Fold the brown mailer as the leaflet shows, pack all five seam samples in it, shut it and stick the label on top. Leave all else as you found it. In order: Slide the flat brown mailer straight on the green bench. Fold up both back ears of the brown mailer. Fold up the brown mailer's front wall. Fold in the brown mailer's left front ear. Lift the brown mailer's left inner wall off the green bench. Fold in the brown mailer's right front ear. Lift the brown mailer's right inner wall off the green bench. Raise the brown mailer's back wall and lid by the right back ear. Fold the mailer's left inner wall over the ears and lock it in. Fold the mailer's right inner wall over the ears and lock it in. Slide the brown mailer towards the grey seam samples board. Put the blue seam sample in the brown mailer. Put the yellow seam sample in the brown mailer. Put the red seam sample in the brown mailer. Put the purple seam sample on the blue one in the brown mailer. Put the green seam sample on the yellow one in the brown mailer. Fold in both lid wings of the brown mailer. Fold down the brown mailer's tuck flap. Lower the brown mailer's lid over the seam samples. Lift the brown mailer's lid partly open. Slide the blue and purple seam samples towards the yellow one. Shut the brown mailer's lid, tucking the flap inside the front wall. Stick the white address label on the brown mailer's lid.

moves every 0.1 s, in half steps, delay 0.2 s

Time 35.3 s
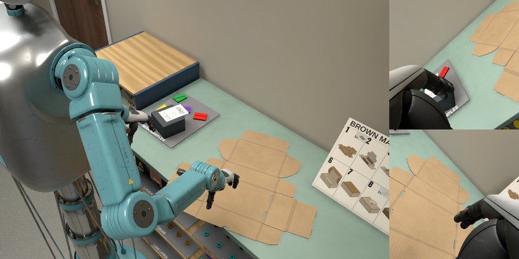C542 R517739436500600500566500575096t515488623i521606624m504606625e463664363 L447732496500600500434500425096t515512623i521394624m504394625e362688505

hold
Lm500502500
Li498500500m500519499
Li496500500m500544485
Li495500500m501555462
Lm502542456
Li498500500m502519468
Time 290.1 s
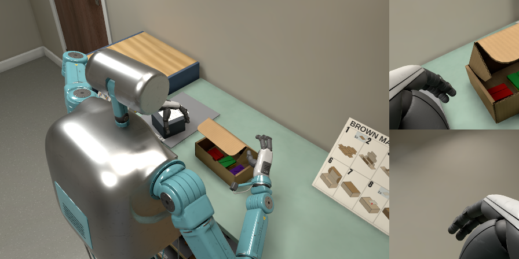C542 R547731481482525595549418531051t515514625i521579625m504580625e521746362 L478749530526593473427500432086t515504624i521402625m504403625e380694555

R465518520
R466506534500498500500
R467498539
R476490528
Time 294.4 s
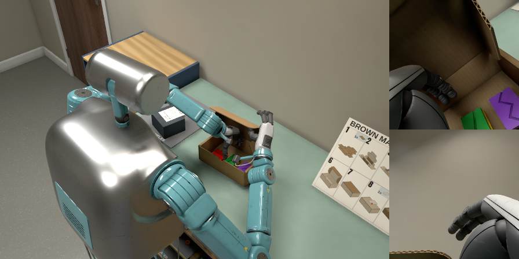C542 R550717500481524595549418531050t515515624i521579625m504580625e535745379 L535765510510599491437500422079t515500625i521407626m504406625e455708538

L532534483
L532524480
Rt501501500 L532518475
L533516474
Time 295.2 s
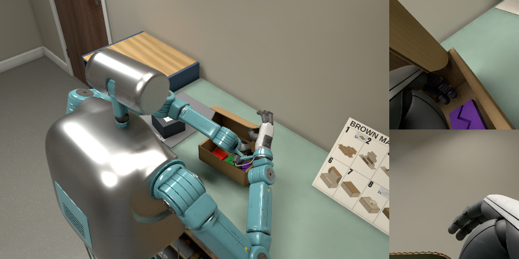C542 R550717500481524595549418531050t515514625i521579625m504580625e535744379 L548776502510599491437500422079t515500625i521407626m504406625e464715523

hold
L500502500
L500512500
L498522501501500502500e498518491
L498526501e496524488
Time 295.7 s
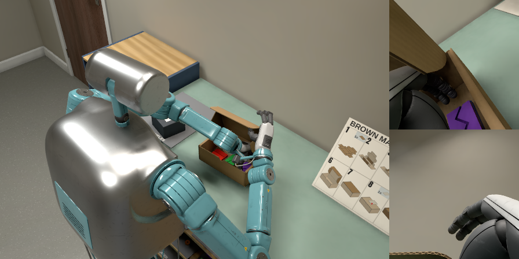C542 R550717500481524595549418531050t515514624i521579625m504580625e535744379 L548776502511599491437500422079t515500625i521407626m504406625e464716523

L498524501501500502500e496522488
L498514501
L498506501
hold
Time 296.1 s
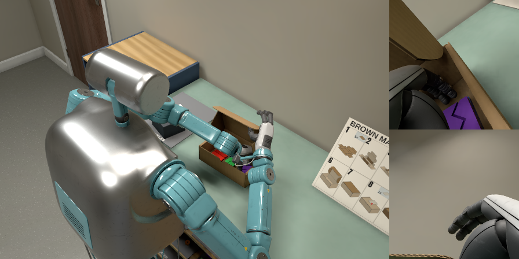C542 R550717500481524595549418531050t515514624i521579625m504580625e535744379 L547781502510599492437500422079t515500625i521407626m504406625e463720520

L500502500
Rt500501501 Lt500498500i500502500m500503500
Lt500492500i500507500m500509500
Lt500489500i500511500m500512500
Lt500489500i500511500m500512501
Lt500490500i500510500m500511501
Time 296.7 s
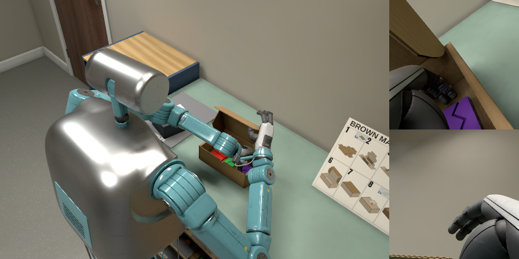C542 R550717500481524595549418531050t515514625i521579625m504580625e535744379 L547781502510599493437501422070t515496625i521411626m504410625e463720520

Lt500499500i500501500m500501500
Rt500501499 Lt500494500i500502500m500502499
Lt501489499i500504499m500503499
Lt501488499i500506499
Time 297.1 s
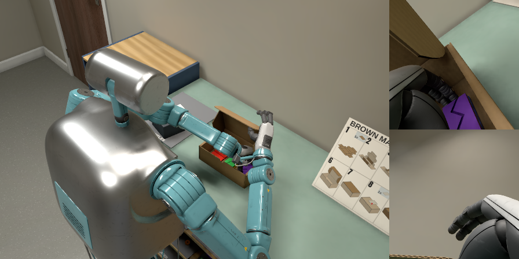C542 R550717500481524595549418531050t515514625i521579625m504580625e535744379 L548781502510599493437501422058t515491625i521418626m504417626e463720521

Lt501487498i500508499m500507499
Li500510499m500508499
Lt500487499
hold
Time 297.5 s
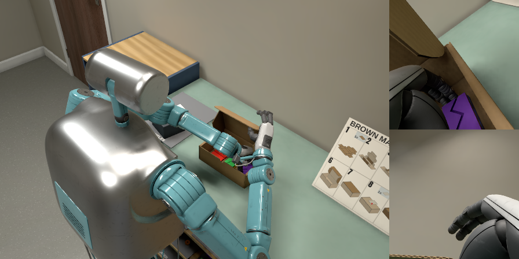C542 R550717500481524595549418531050t515514624i521579625m504580625e535745379 L547781502510599493437500422056t515488624i521418625m504416625e463720520

L498502501
L494502505
L487502510
L485502514
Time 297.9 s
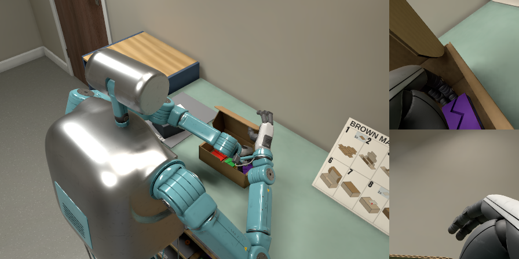C542 R550717500481524595549418531050t515514624i521579625m504580625e535745379 L547781502510599492437500423056t515489624i521419625m504417625e463720521

L485500514
L490502510
hold
hold
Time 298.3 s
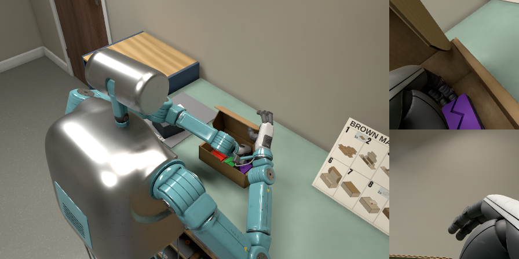C542 R550717500481524595549418531050t515514624i521579625m504580625e535745379 L544781505510599492437500422056t515489624i521420625m504418625e460721524

Rt500500501 Lt500493500i500504500m500503500
Lt501500500i500501500m500501500
Lt500501500i500499500m500499500
Lt500501500i500498500m500498500
Lt500501500i500497500m500497500
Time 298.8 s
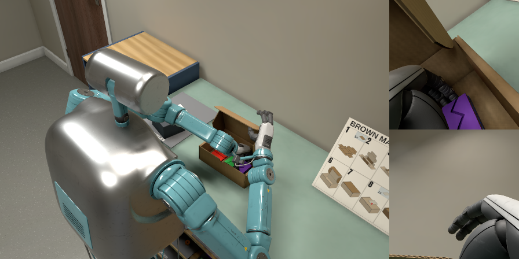C542 R550717500481524595549418531051t515514625i521579625m504580625e535744379 L544781505510599492437500422057t516491625i521419625m505418625e460721524

Rt501501499 Lt500502500i500497500m500496500
Lt500507500i500492500m500491501
Lt500505500m500490501
Rt500501500 Lm499490501
Lm499492500
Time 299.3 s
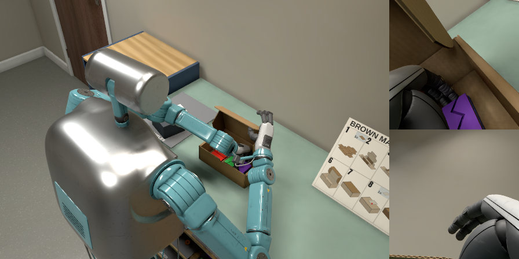C542 R550717500481524595549418531051t515514624i521579625m504580625e535744379 L544782505510599492437500422067t515496625i522413625m505414625e460721524

Lm499494500
hold
L500496500t500499500
Rt500502500 L500490500
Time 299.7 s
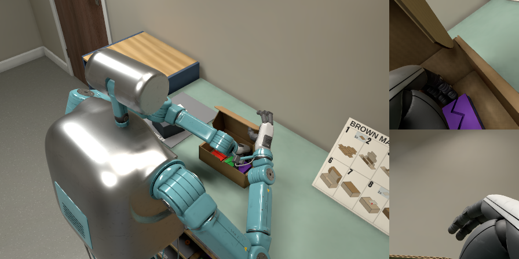C542 R550717500481524595549418531051t515514624i521579625m504580625e535745379 L544781505510599493437500422074t515497625i522410625m504406625e460721524

L500480503500502500500m500502500
L500470503500504500500m500505500
L488464507
L471462518
